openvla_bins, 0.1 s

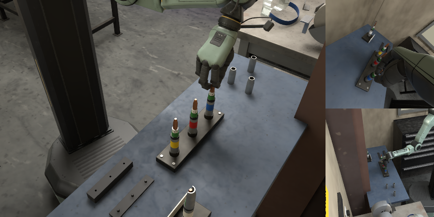R 157 -75 948, 1 72 70, -65 53 -54, 4, tips 19 39 149, 28 56 144, 7 70 148, -13 48 78. Base. Camera 767, 0 -71 -70

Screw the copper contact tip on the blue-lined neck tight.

128 128 128 128 128 128 52 128 128 128 128 133 129 128 129 128 128 128 128 128 128 128
